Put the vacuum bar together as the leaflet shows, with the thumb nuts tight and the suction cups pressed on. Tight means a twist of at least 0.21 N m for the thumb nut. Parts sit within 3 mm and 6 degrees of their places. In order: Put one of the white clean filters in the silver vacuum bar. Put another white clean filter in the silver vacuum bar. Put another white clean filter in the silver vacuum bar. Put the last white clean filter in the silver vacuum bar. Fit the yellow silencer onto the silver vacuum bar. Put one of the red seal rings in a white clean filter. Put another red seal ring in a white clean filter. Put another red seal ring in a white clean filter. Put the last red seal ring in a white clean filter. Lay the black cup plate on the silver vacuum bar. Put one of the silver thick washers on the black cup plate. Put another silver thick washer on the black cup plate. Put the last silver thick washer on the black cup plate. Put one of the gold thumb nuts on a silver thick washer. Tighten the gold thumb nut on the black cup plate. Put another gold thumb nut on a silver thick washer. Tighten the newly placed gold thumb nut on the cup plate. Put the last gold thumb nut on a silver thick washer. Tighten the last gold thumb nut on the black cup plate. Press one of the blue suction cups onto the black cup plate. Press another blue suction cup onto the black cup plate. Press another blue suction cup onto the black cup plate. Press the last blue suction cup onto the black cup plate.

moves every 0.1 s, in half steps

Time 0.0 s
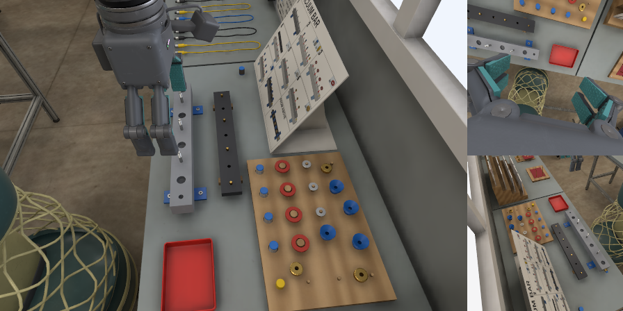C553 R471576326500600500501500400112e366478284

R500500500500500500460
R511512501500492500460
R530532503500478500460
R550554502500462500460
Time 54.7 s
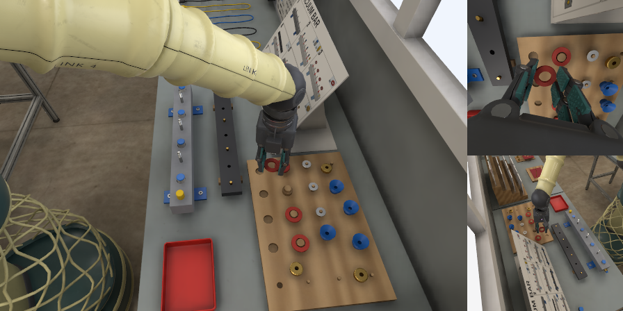C553 R515649361500600499597500477035e445516299

R432476582501494502500e475476537
R431478581501496502500e475478537
R430480576501496502500
R431478578501494502500
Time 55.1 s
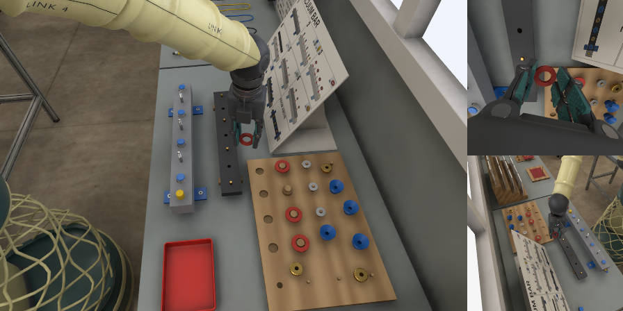C553 R500644378500600500598500480035e439511308

R431476581500494500500
R432476579500496500500
R431476578501496502500
R431476578501496502500
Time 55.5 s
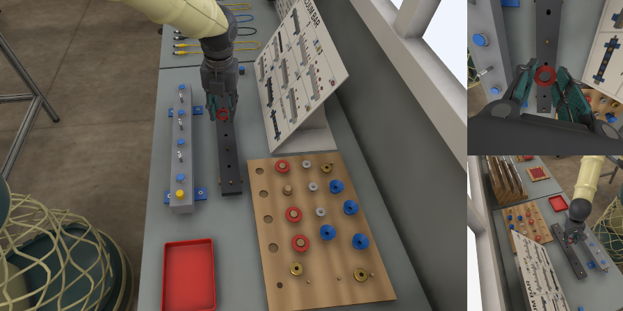C553 R485639396500600500599500484035e431506319

R434478578500494500500
R434480578500494500500e473490543
R431482578501496502500
R431488575501496502500
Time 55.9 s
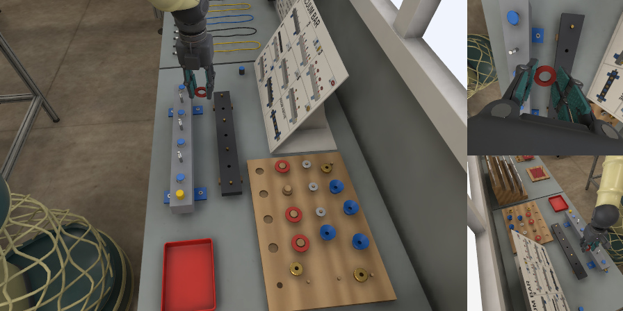C553 R470635414500600500599500488035e424503330

R431496578500494500500
R436516574
R446536564501498502500
R468550540
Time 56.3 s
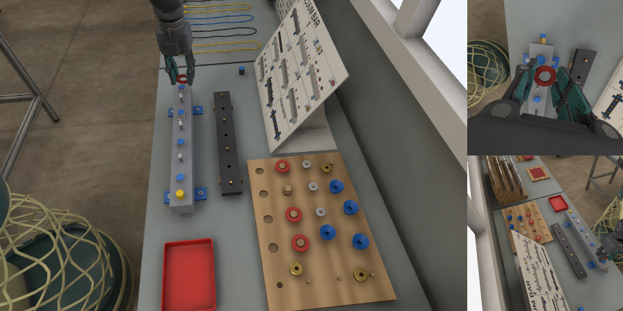C553 R456638429500600499600500491035e418505344

R487550520
R495530506
R498510501
hold
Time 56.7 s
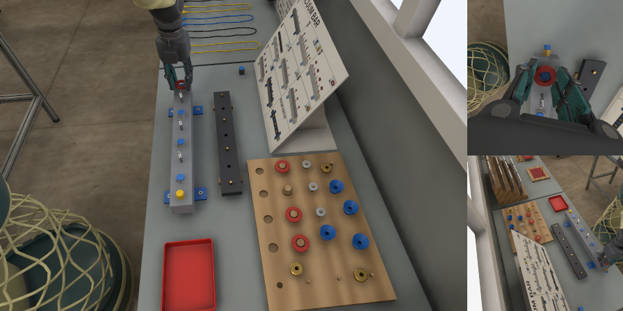C553 R454645432500600500600500491035e419508348

hold
hold
hold
hold
R500500497
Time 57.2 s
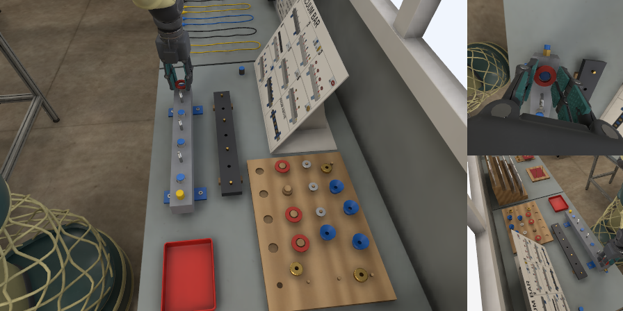C553 R454645432500600500600500491035e420508348

hold
hold
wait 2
R500502500
R499504498
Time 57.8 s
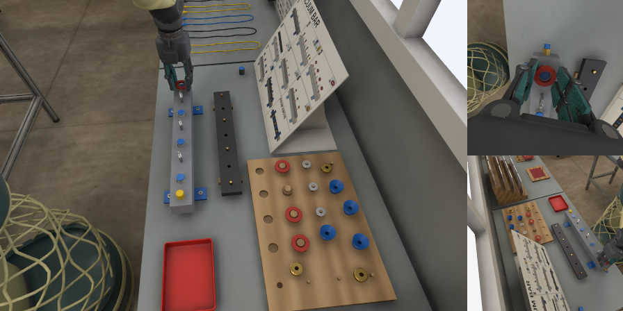C553 R454645432500600500600500491035e420508348

R499508498
R500510500
R500510500
R500510500
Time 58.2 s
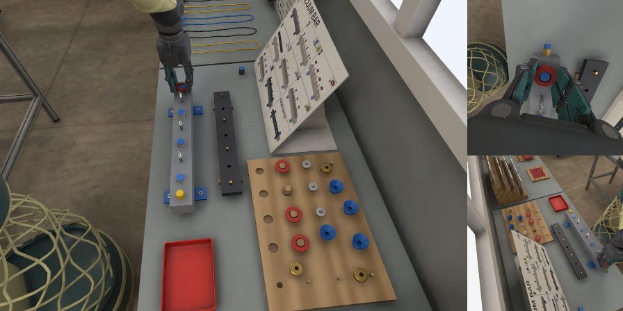C553 R454647432500600500600500491035e420509349

R498512501
R498512501
hold
hold
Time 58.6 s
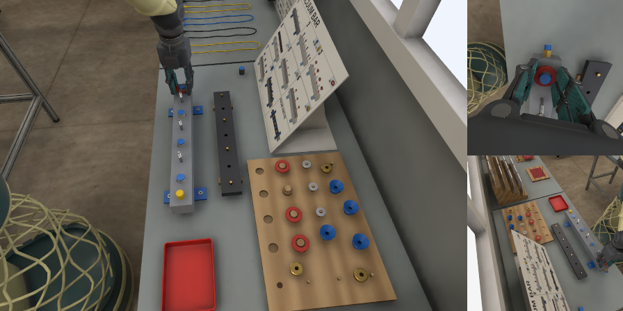C553 R454649432500600500600500491035e420510350

hold
hold
R500502500500498500515
hold
R500500500500500500500
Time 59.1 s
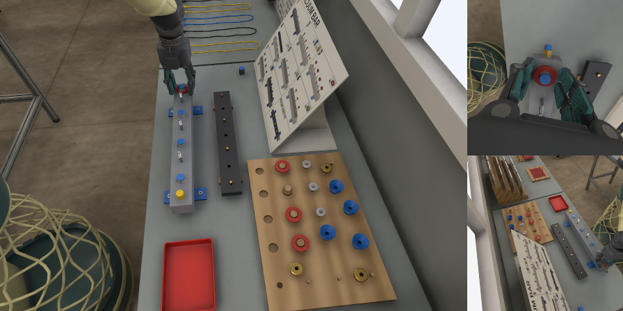C553 R454649432500600500600500492051e421510350

hold
hold
R500500500
hold
hold
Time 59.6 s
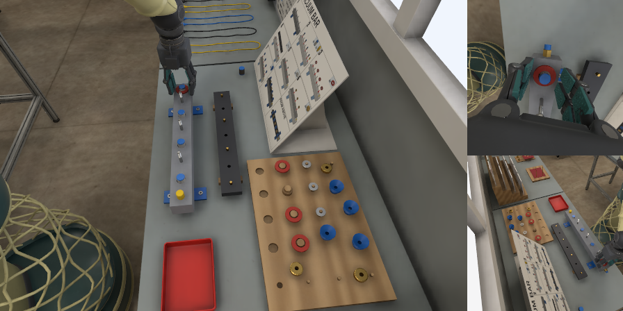C553 R454649432500600500600500492051e421510350

R500472500
R502448499
R507444492
R518454481500502500500
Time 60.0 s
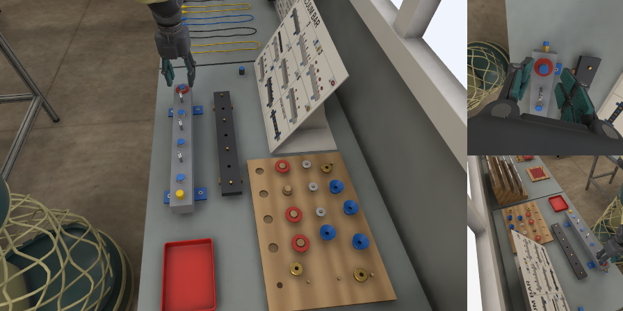C553 R456639430500600500600500491051e419506346

R544474462
R565488443500504500500e531500449
R576496432500506500500e537504444
R575502430500506500500
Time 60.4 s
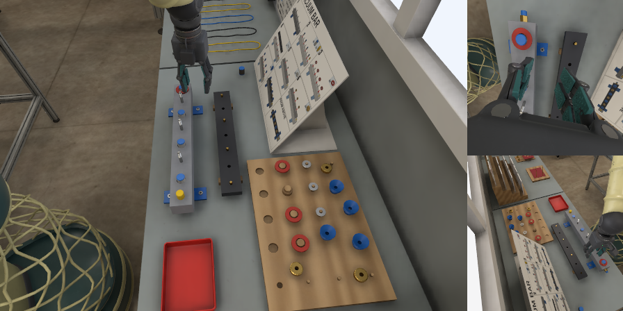C553 R470637418500600500599500488051e424505335

R572506430500506500500
R571510428499504498500
R575512427499506498500
R577512429500506500500
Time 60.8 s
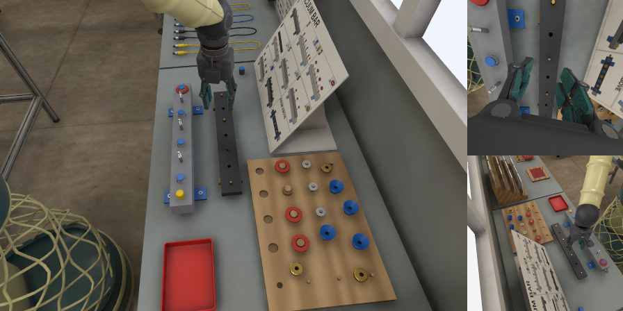C553 R486639402500600501599500484051e431508324

R577514429500506500500
R577516426499506498500
R578514428499504498500e533524454
R578510430499504498500e535526453
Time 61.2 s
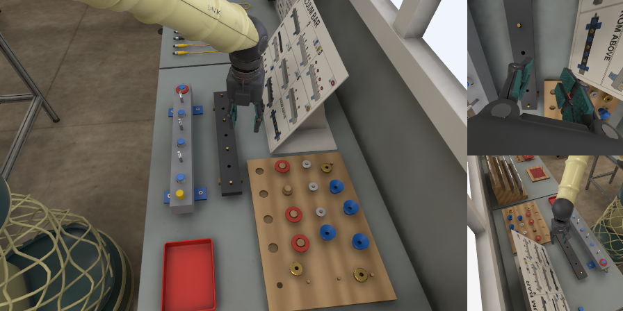C553 R504642386500600500598500480051e439512314

R577514429499506498500
R573520431500506500500
R569530435500506500500
R563540441
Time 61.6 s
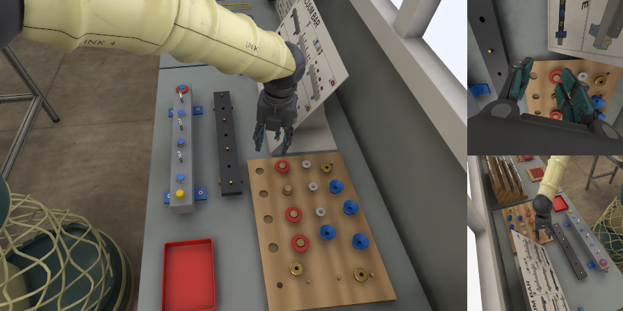C553 R520648371499600501597501476051e447519305

R546546458499502498500
R527542477
R508524491
hold
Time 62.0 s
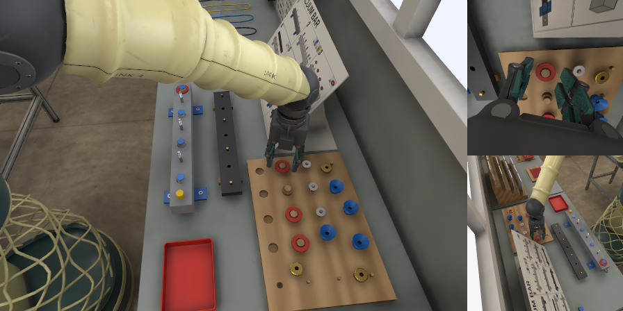C553 R525655366500600500597500475051e452525303

R498498501
hold
R500502500
R500510500500502500500
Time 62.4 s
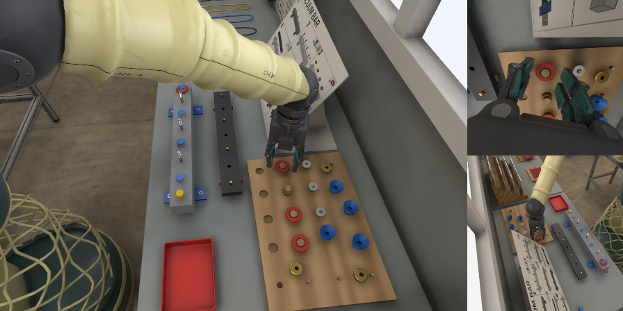C553 R525656365500600500597500475051e452525303

R500520500
R501524502
R503518500
R500508500
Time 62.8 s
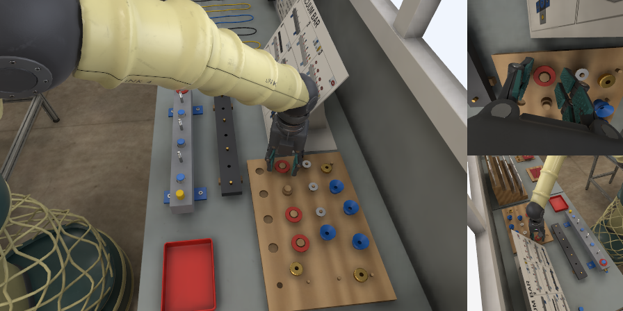C553 R526660366500600500597500474051e453528305

hold
hold
R500498500500502500460
R500498500500502500460
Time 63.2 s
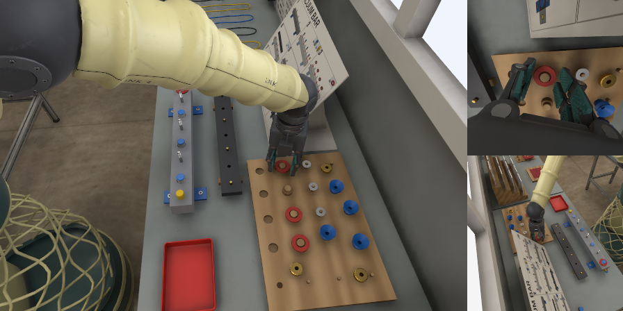C553 R526660366500600500596500474036e453528305

R500500500500500500460
R498500501500500500490
R498500501500500500490
R500500500500500500490
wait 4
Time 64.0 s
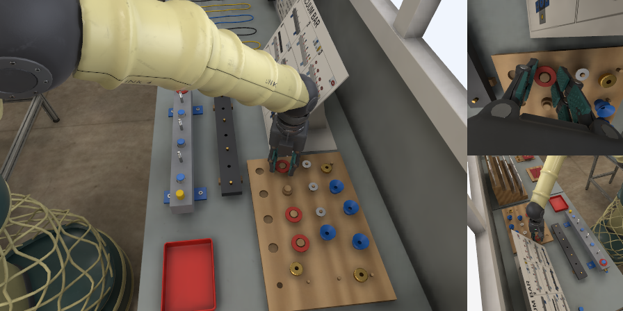C553 R526660366500600500596500474036e453528305

R500474500
R497450502
R477444513499498498500
R454454525499496498500
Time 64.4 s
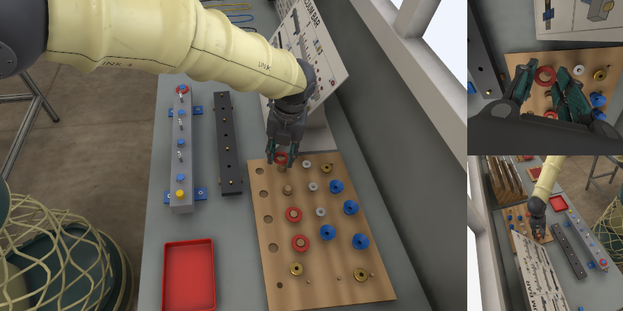C553 R522651367501600500597499475036e450523304

R432462539500494500500e465458504
R415466547500494500500e462458509
R408470550500492500500e459456519
R407470553500492503500
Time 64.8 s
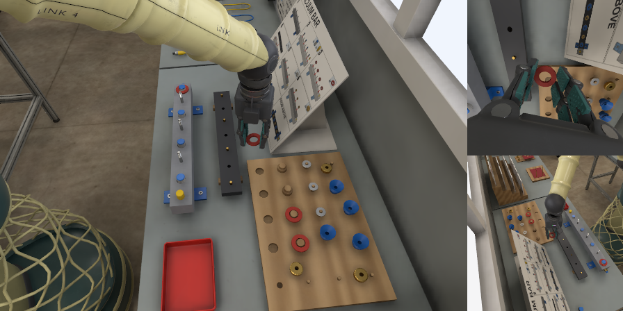C553 R504644378501600500598499480036e441513307

R407472556500494503500
R408476555501492502500
R409476552500492500500
R406476552500492500500
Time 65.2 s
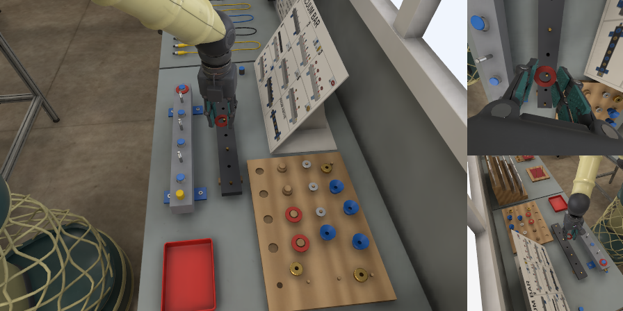C553 R484638389502600500599498485036e431504313

R406484552501494502500
R407492553501494502500
R410506554500492503500
R415518550498492501500
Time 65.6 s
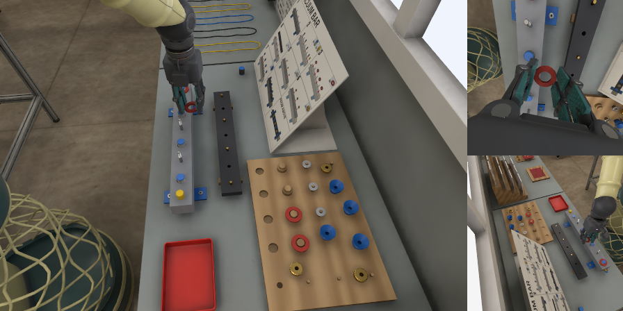C553 R463638401501600500600499491036e422499322

R438534535
R467542516e505514526
R488530507e512514509
Re506504501
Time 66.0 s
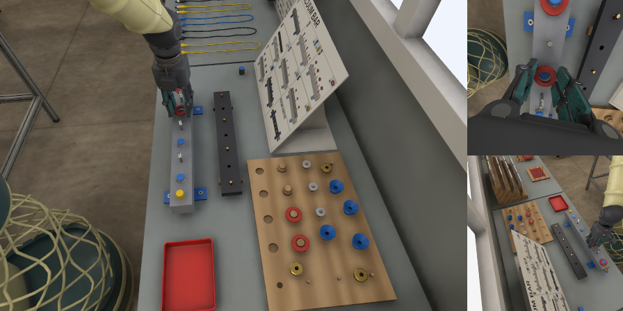C553 R457645404501600500600499492036e420501329

hold
hold
hold
R500502500
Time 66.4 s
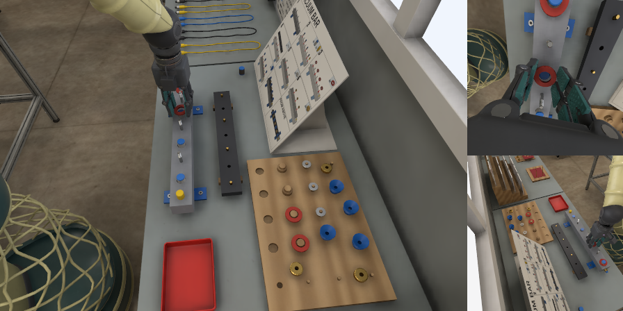C553 R457645405501600500600499492036e420500329

R497502500
R497506500
R500510500
R500512500
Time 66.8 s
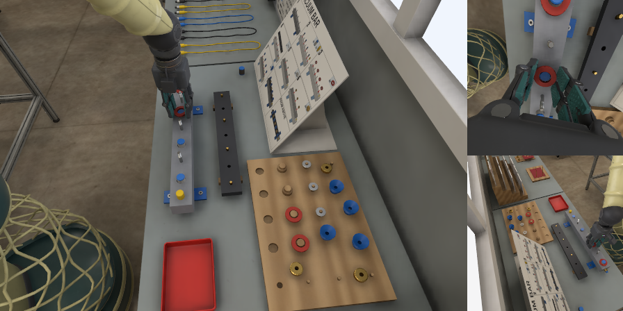C553 R457646405501600500600499492036e421501330

R497510500
R497510500
R497510500
R500510500
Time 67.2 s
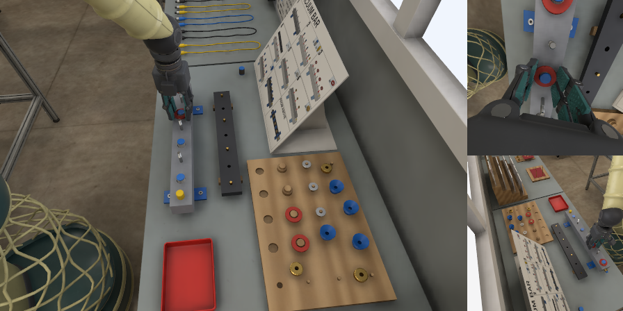C553 R456649404501600500600499492036e421502331

hold
hold
R498500501500500500515
hold
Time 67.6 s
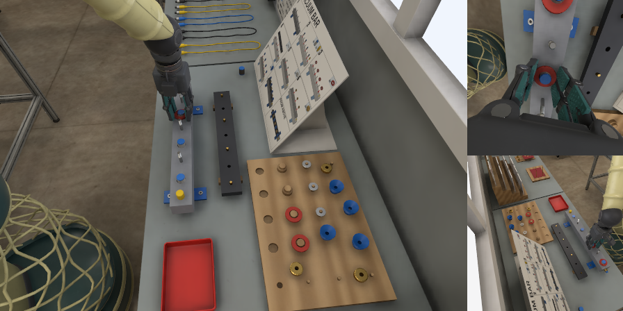C553 R456649404501600500600499492041e422502331

hold
R500500500
hold
hold
R499472498
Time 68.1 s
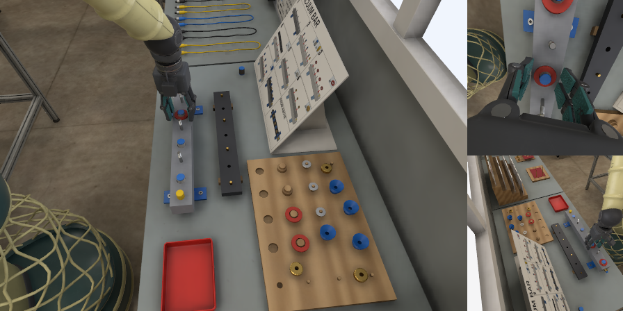C553 R456649404501600500600499492051e422502332

R500444497
R510440487
R525454476500502500500
R548474454500504500500
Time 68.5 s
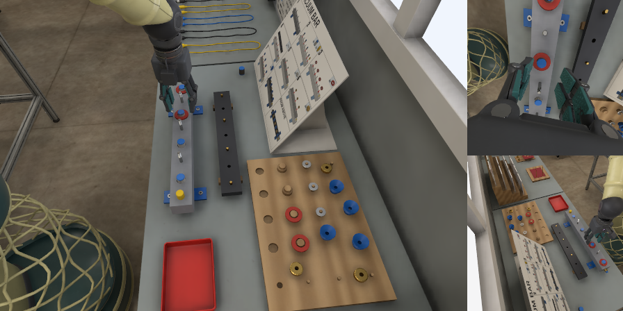C553 R460637400501600500600499491051e419498324

R565490433500504500500
R573500421501506502500
R576506422500506500500
R576510422499506498500
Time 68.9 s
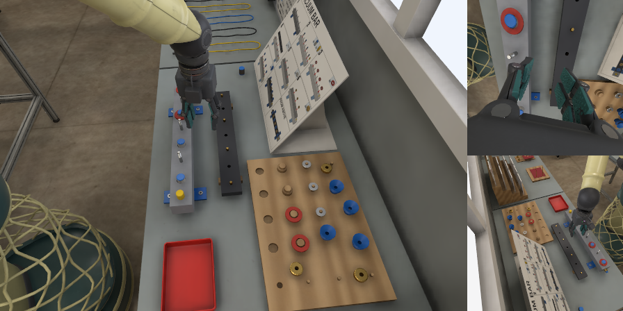C553 R476638383500600501599500487051e425499310

R574510423500506500500
R576512422500506500500e535522443
R578514420e533524447
R576512422499504498500e530524450
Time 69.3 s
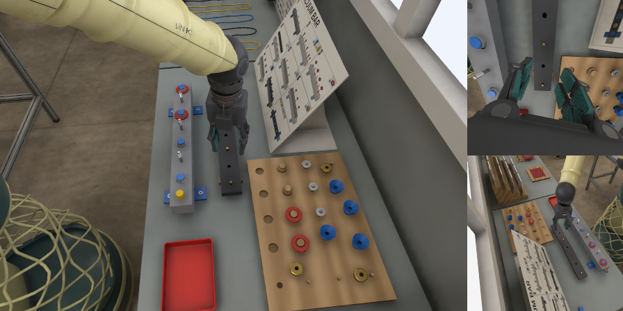C553 R493640366500600501599500483051e432504298

R576508425499506498500
R576510422499506498500
R578514420499506498500
R578518420500506500500
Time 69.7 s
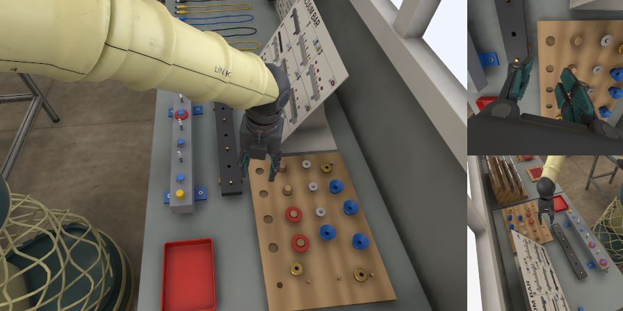C553 R511643348500600501598500479051e439510287

R576522422500506500500
R574528426499506498500
R569536432499506498500e533544470
R549544452e531542479
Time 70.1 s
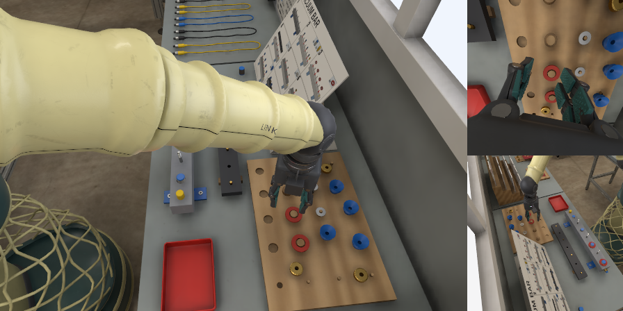C553 R526650332500600501597501474051e446519278

R528544474e525532496
R508526491e512514503
R500506500e502502503
R498496501499500498500e500498503
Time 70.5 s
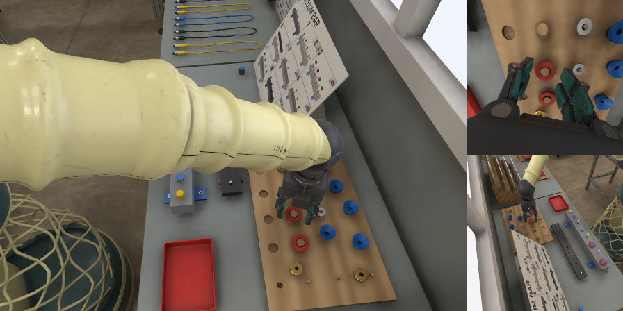C553 R529655330500600501597500474051e449524277

hold
R500502503
R500510503
R500518503
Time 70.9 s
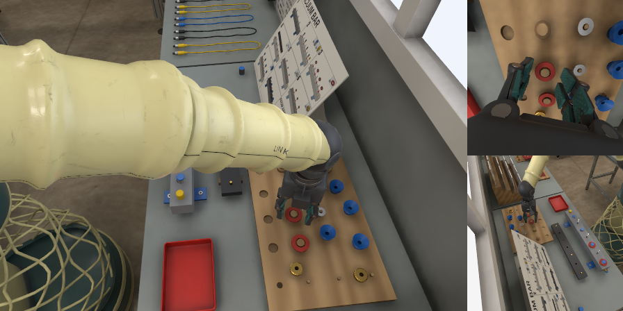C553 R529657330500600500597500474051e450524278

R500520503
R498518501
R498510501
hold
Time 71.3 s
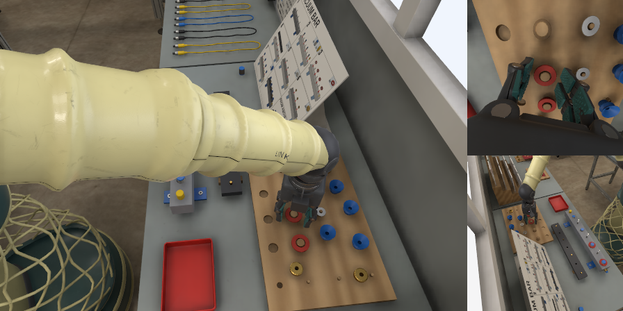C553 R529660330500600500597500474051e451526279

hold
R500498500500500500460
R500498500500500500460
R498498501500500500460
R498498501500500500463
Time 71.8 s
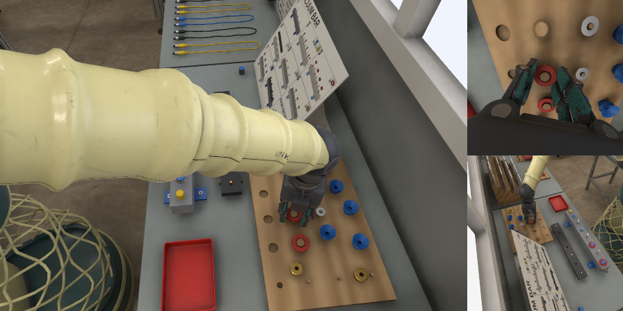C553 R529660330500600500597500474036e451526279

hold
hold
R498480501
R494460505
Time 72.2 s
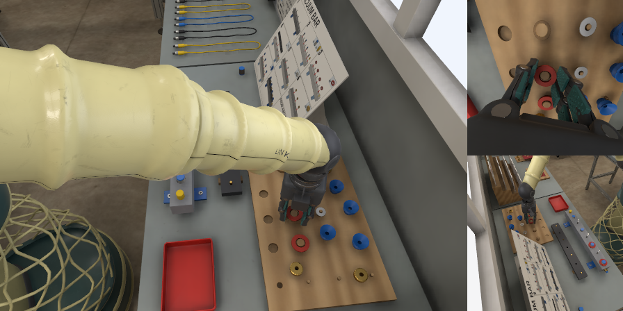C553 R529657331500600501597500474035e451525278

R477454523500498500500
R462460542500496500500
R448468560498494501500
R439472569498494501500
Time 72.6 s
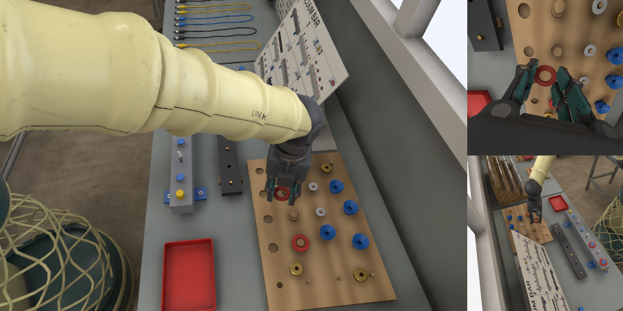C553 R520649341500600500597500478035e445518282

R431474568500494500500e471466532
R426474564500494500500e470466523
R421472558501494502500e467464523
R417474553501494502500e464462522
